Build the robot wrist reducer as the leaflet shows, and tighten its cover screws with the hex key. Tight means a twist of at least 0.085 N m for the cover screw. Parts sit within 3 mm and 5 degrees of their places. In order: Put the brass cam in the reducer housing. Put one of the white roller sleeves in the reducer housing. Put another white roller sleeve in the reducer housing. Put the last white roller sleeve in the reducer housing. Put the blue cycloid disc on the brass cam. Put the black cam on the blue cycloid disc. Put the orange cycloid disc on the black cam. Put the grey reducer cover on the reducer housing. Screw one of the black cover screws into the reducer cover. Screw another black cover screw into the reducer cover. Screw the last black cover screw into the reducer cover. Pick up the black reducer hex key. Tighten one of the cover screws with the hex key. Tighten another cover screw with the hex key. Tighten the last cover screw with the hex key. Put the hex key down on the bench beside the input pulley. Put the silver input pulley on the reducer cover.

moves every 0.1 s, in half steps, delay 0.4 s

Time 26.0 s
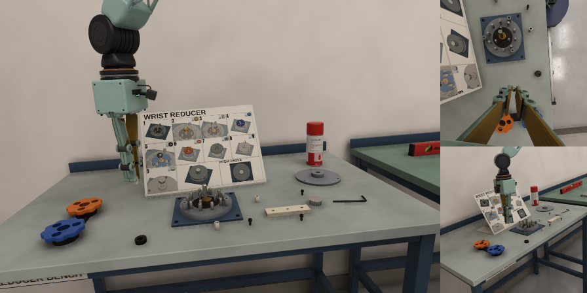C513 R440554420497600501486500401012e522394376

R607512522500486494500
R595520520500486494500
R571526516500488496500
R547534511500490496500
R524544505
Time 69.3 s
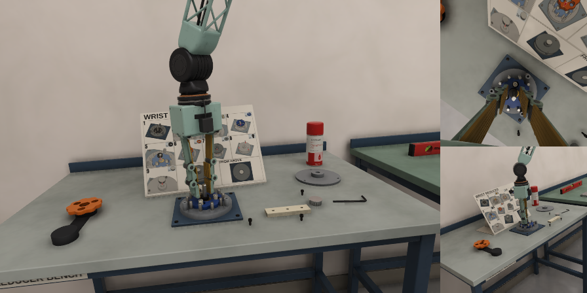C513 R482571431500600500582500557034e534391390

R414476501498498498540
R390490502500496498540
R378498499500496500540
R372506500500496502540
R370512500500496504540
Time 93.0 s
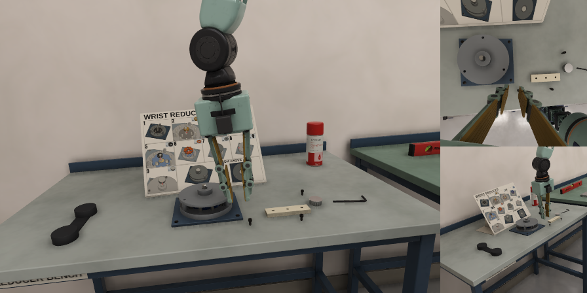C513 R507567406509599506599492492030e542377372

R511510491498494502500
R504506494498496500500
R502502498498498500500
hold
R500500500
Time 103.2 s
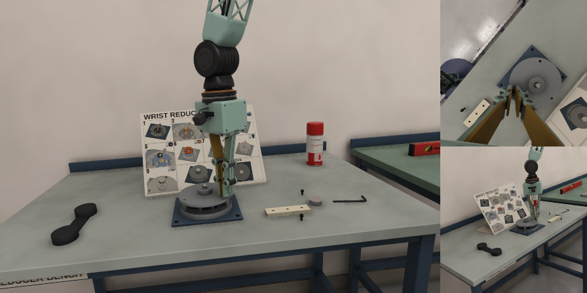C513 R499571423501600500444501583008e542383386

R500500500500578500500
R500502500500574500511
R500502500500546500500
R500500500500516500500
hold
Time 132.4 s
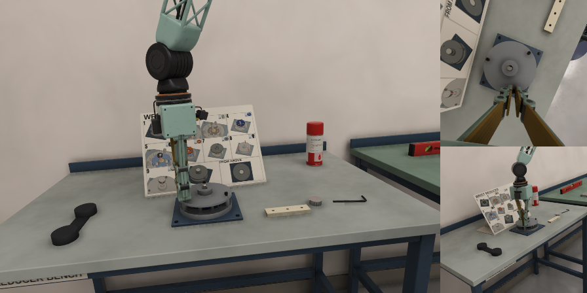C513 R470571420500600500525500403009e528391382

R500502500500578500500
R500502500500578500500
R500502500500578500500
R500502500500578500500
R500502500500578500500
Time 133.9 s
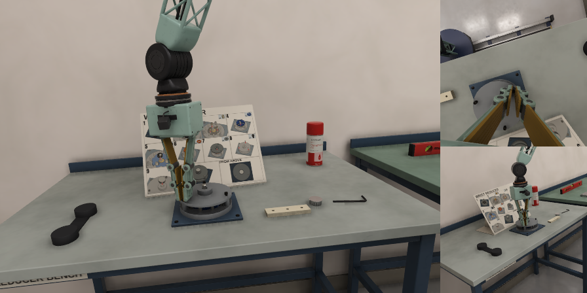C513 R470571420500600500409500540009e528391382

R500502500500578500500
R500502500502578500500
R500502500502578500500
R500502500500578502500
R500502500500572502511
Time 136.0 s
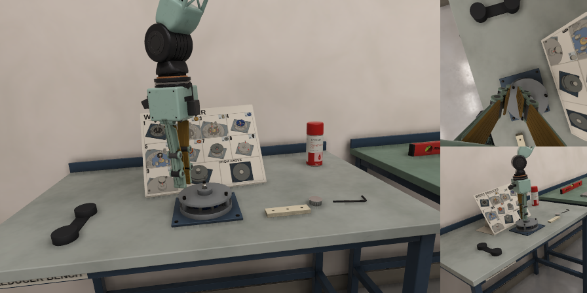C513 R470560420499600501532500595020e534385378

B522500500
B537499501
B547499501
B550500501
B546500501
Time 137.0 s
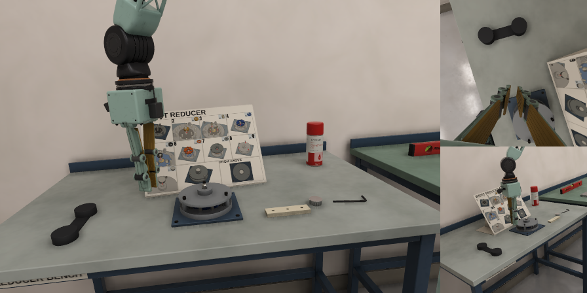C513 R445561417500600500531500595020e509385376

hold
hold
R500488500
R502476500502500502500
R512462501500494504500
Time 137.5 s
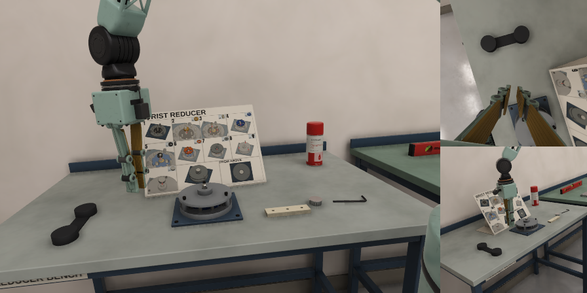C513 R440560417500600500531500595020e503385375

R524458501498488506515
R546460503492480506500
R568468502488476503500
R586480505486476503500
R596486504484476503500
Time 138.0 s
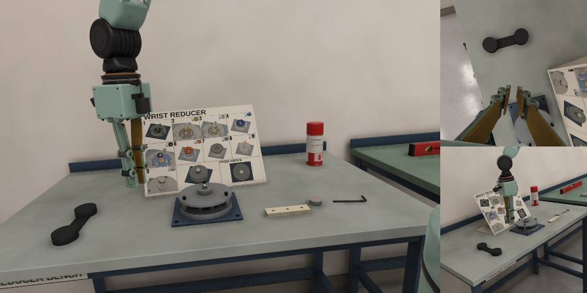C513 R440556417498600501529500596020e506382374

R604492506484480503500
R606498504484482503500
R606502504484484505500
R608504504484488505500
R610506506484490507500
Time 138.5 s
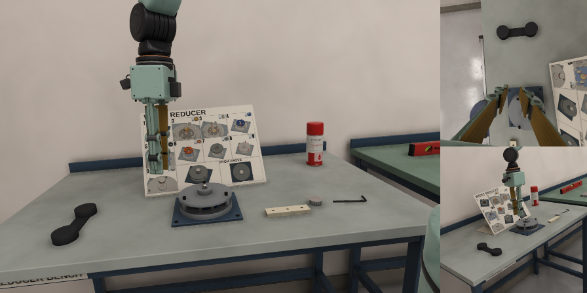C513 R459548418494599491509510599035e522373376

R610508504483490509500
R610510504485494509500
R608512504485496511500
R606512504487498511500
R602514506489500513500
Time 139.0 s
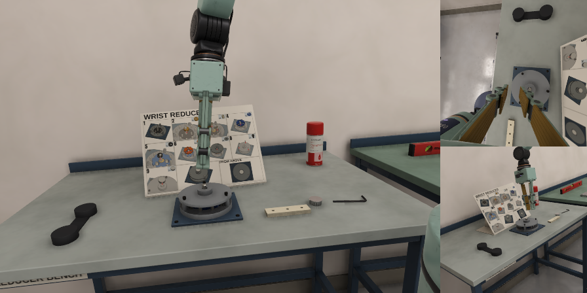C513 R488548419488596476494523597035e540370386

R596514504491500514500
R594516506493502514500
R590516505495504514500
R588516503495506514500
R586518503497508514500
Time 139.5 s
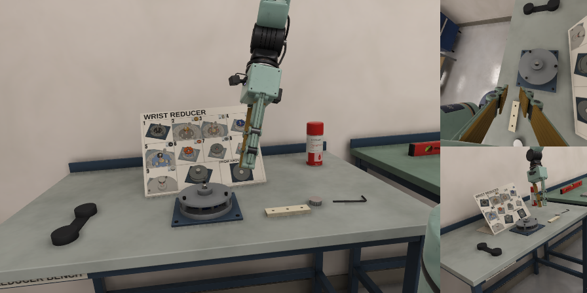C513 R517551421475590465487532594035e560371398

R584520503499508514500
R582520505501508516500
R580518505503508516500
R578520505503510516500
R576520504505512514500
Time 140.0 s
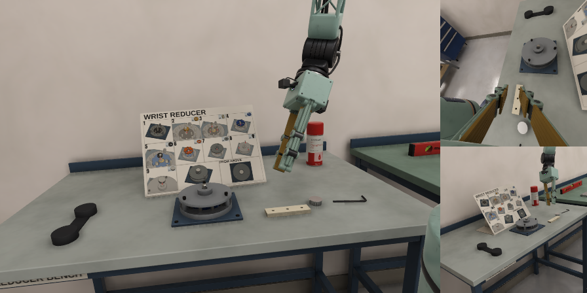C513 R541555422458583464486534593035e582375410

R576524504507512514500
R576524502511512517500
R576526504511512517500
R574526504513512515500
R572528504517514513500
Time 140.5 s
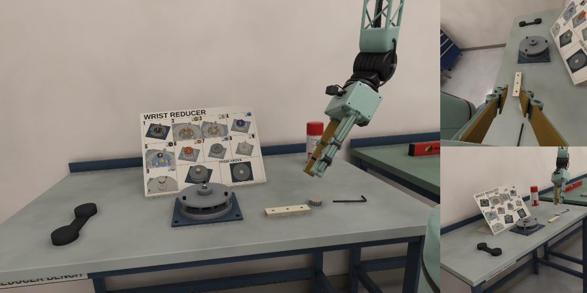C513 R563560424441575471490529595035e609382420

R572528504519514511500
R572528504521514511500
R564528504519512509500
R556526503514510505500
R542518504508508500500
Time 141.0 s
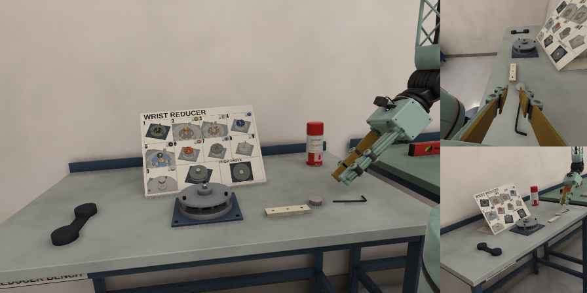C513 R583567425426566489498515599035e641394423

R528512502504508498500
R514506501
hold
hold
R500500500
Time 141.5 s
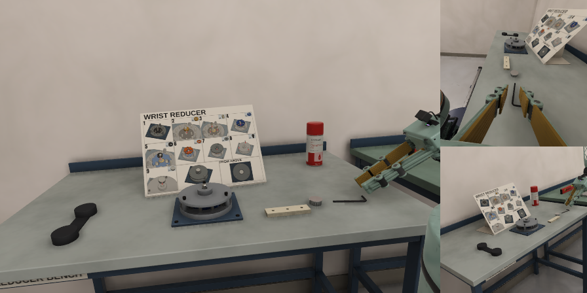C513 R600574426420560507509500600035e667406420

hold
hold
hold
hold
R492508500500500500483
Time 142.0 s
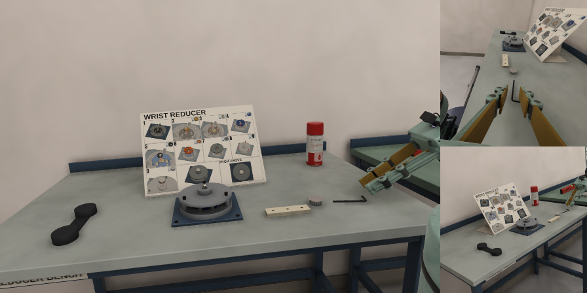C513 R602575426421560509511500599035e669406419

R486518501
R482530503
R484536503
R490532501500500500500
R496520500
R500508500
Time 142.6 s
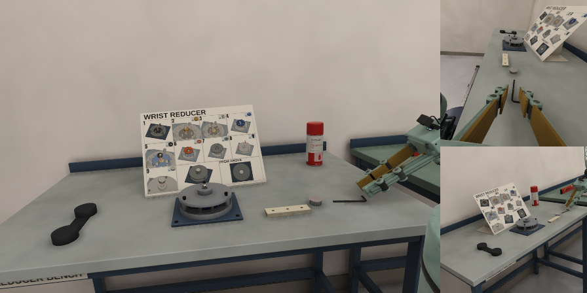C513 R599578426421560508510500599027e669408421

hold
R500502500
R500502500500500500491
R500502500500500500491
R500502500500500498492
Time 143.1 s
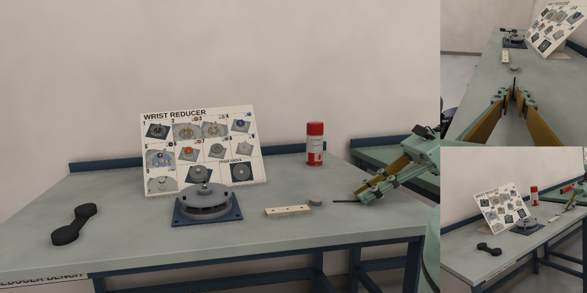C513 R598583426420560508510500599018e670415427

R500502500500500498493
R500502500500500500500
hold
hold
hold
hold
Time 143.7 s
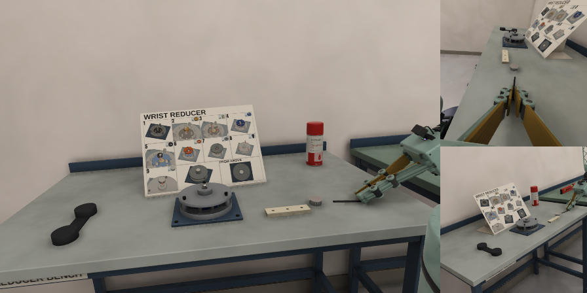C513 R598583426421561508510500599008e669414427

hold
R500488500
R500476502
R500470502502500494500
R498468508507500490500
R491468519507502480500
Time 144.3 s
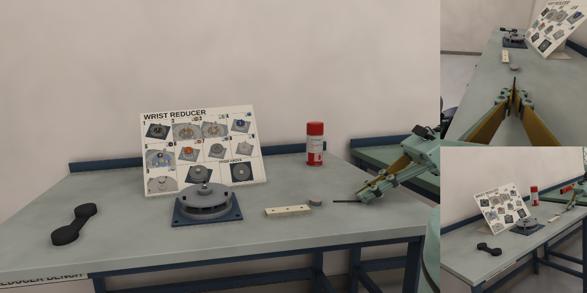C513 R598583426421560508510500599005e670415427

R484468533506502468500
R476470541506502462500
R473474545506502462500
R471476544508502464500
R467476542508500466500
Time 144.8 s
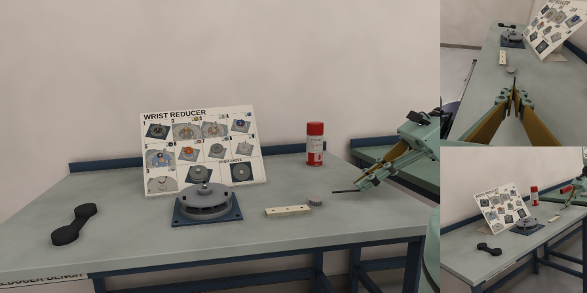C513 R597575430428568512511495599005e661402421

R462476538508500470500
R458478538508500472500
R456480535508500472500
R454480529508496474500
R449480521508492474500
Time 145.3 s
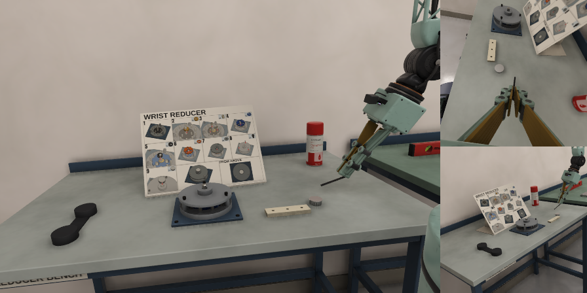C513 R589568441453587516508486599005e626379412

R445482517507488476500
R443482515507486476500
R444484507505484476500
R442486499505480476500
R442486495505478476500
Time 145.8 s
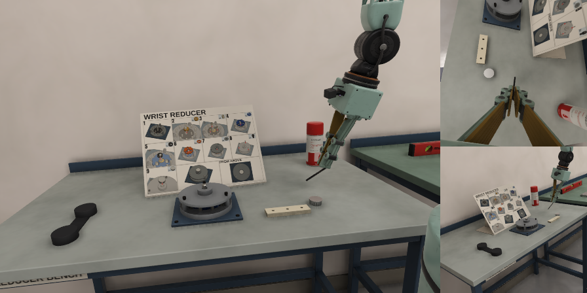C513 R576563448475595520499479598005e598369403

R441490486503478476500
R443490481503478476500
R443490479505480476500
R446496471503482478500
R448494471503486478500
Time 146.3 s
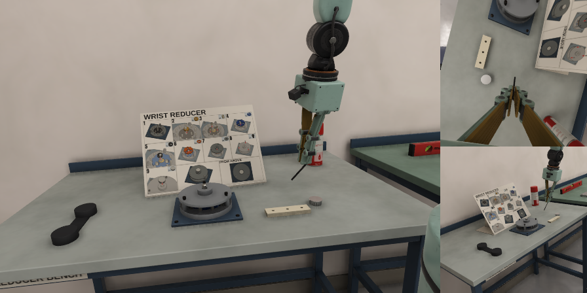C513 R560560449494597522477477595005e576365395

R452498463503492478500
R452498457501494478500
R453500455501496478500
R455504451499502478500
R455504449499506478500
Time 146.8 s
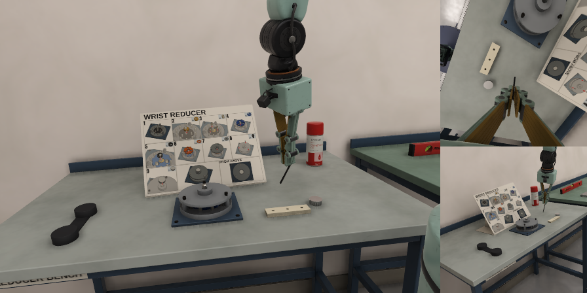C513 R545558441512596526458481589005e556365386

R455504445499508476500
R457508439500512474500
R462512438498516472500
R471516446495516476500
R482518461495514480500
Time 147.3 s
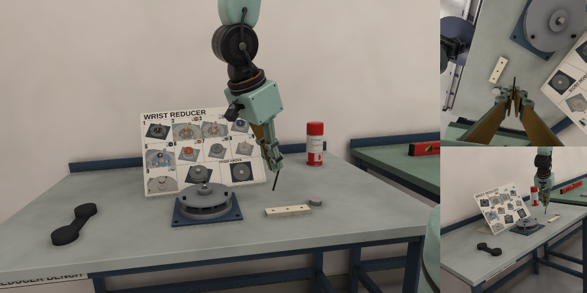C513 R533557428532590528455489588005e535368378

R493520482495510488500
R498520494
hold
hold
hold
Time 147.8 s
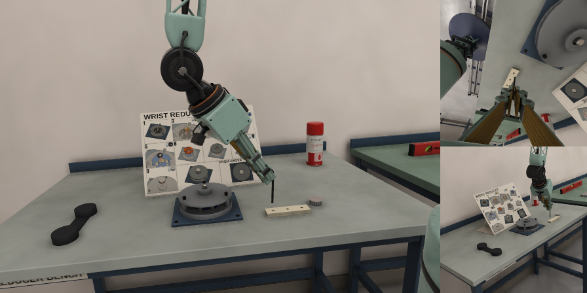C513 R525560414555581523464498593005e511379374

hold
hold
R500500500500500498500
hold
hold
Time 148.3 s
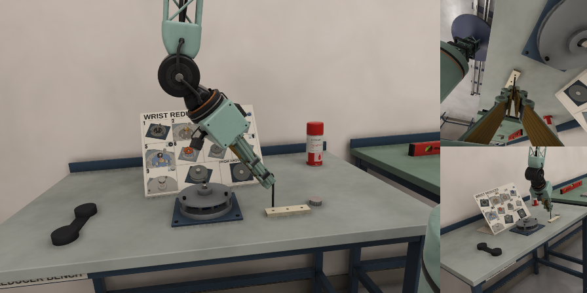C513 R525562414555581521465499594005e508382376

hold
R498504502498500500500
R498506502498500498500
R500508502498500498500
R500508500
R500508502
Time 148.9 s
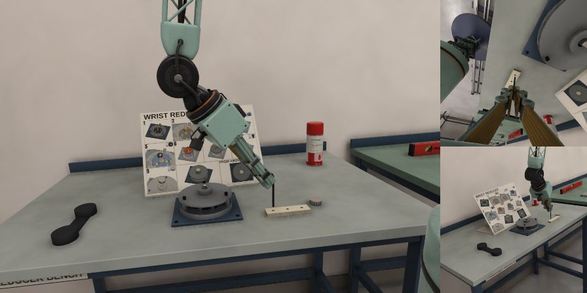C513 R525562414556580521465500594005e508382376

R500508500
R500506500
R500504500
R500504500
R500504500
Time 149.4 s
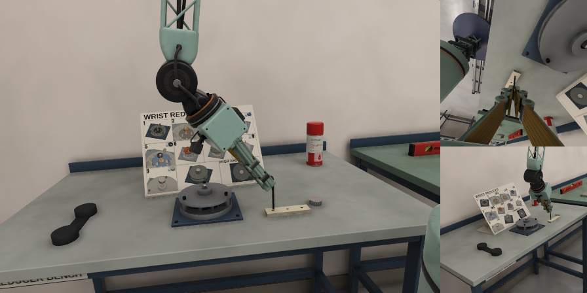C513 R525564414557580520465501594005e506384377

R500504500
R500504500
R500504500
R500506500
R500506500
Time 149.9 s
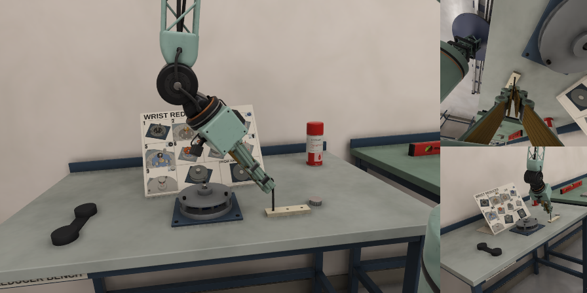C513 R525566414557580520465501594005e505385378

R500506500
hold
hold
R500502500500500500539
hold
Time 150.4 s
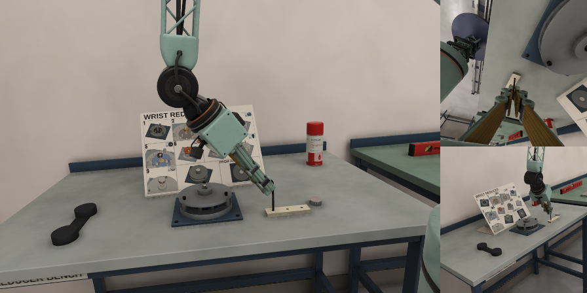C513 R525567414557580520465501594005e504386379

hold
hold
hold
hold
R498498500
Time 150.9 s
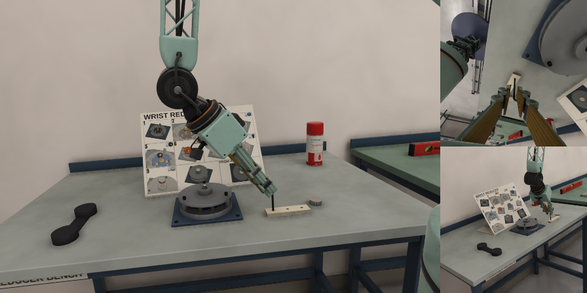C513 R525568414557580520465501594026e503387379

R494488500
R490478497
R488474497502494504500
R486476501504486508485
R485480509504472508500
R481486517502456508500
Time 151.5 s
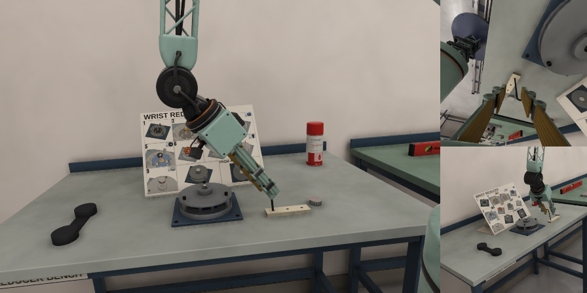C513 R524567414557580520465501594045e504386378

R479490523500446508500
R474488527500442508500
R472490528497442510500
R472490528495444512500
R474492531495448512500
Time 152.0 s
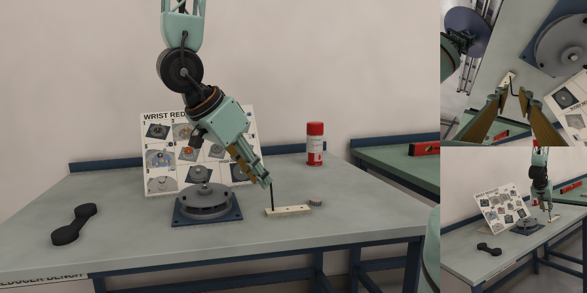C513 R520561416547582532447497585030e510378370

R474492531495450510500
R474492531493452510500
R476492533491456512500
R476492535489460511500
R478494537485466513500
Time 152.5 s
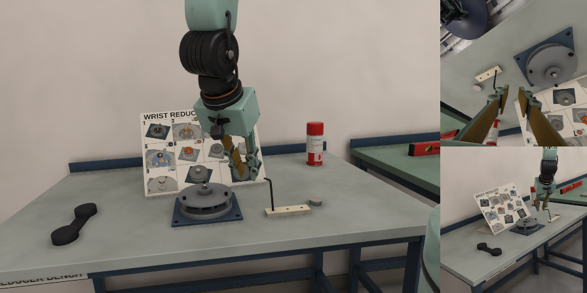C513 R513558424519587546412494547030e521371368

R484492539481476517500
R502494528473494518500
R519498513467508518500
R536498494459512516500
R545496481453508513500
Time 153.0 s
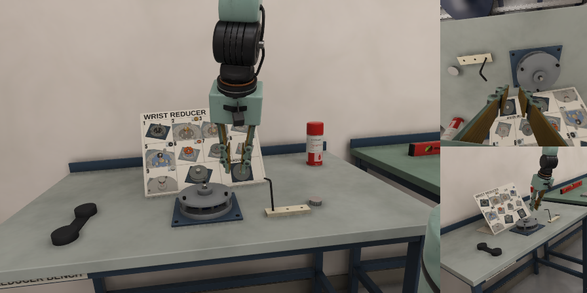C513 R506557432494591541401489511030e535367375

R546496473460492506500
R540500474470470496500
R534502474479458489500
R533504476483450483500
R533502476487448479500
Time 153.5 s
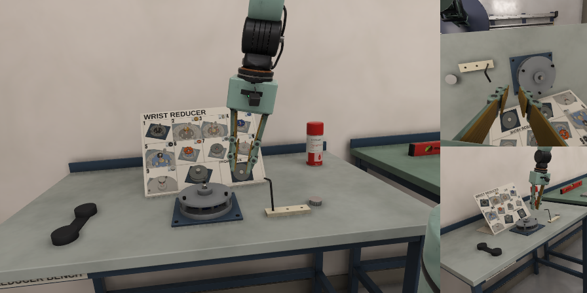C513 R513557433482598510404480519030e552366385

R531502478489454479500
R529502478493464482500
R523502483495478486500
R517500487497488490500
R508500494
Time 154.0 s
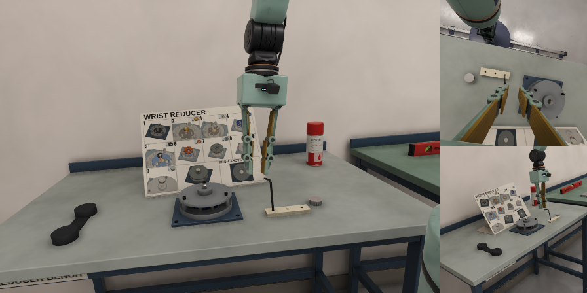C513 R522557426493599486402491484030e553368391

hold
hold
hold
hold
hold
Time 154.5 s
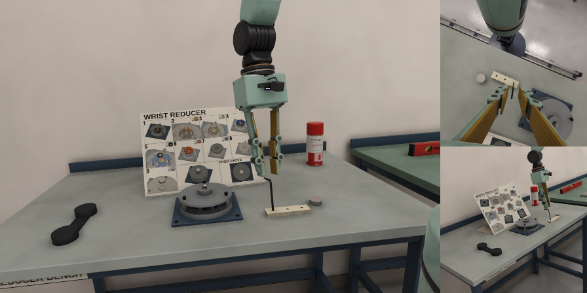C513 R528557422506598482406499465030e550369391

hold
R502512498500502502490
R506524496502504506500
R506530496
R502528494
R500530494
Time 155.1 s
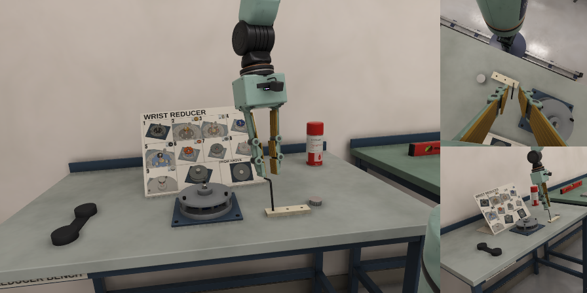C513 R528557422506598482406500465030e550369391

R502530494
R500518498
R500504500
hold
R500500500500500500480
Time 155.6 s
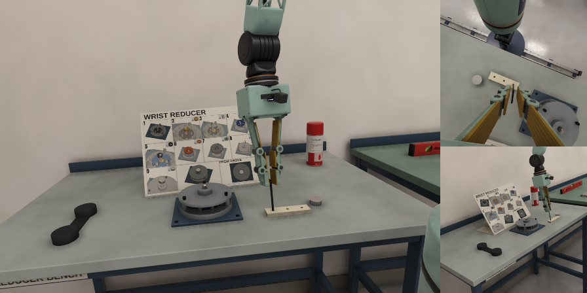C513 R529565420504598483406498467020e548372396

hold
hold
hold
hold
hold
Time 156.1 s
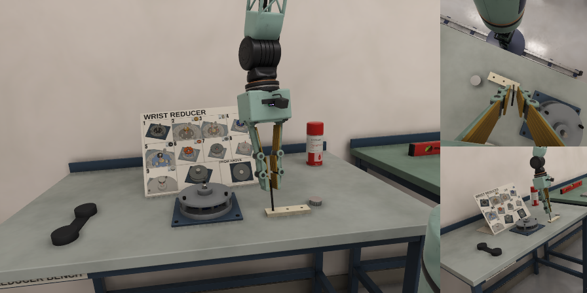C513 R529567420504598483406498467020e547374398

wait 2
R500490502
R500478504
R498474504504492504500
R496478504506480506500
R494480502506464508500
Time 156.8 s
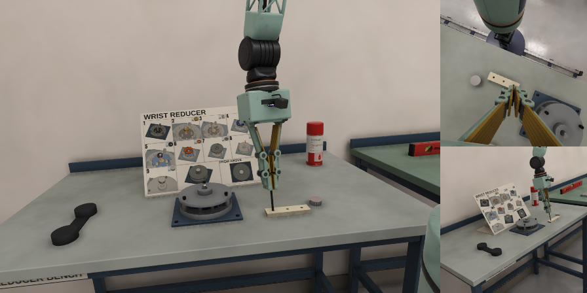C513 R529567420504598483406498467004e547374398

R490480501504450508500
R486480501504438508500
R480482501504432508500
R478482501504428508500
R476482501504428508500
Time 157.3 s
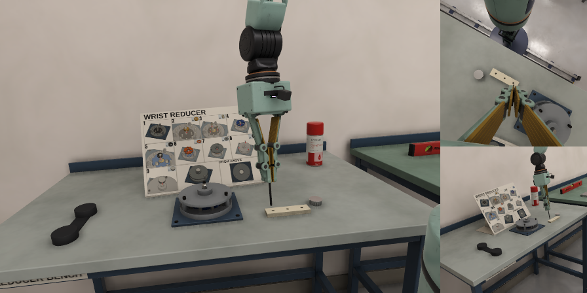C513 R528561421502599486412495452004e550369392

R474482500504430508500
R474484498502430508500
R472484498502428508500
R470486500504428508500
R470486500504428506500
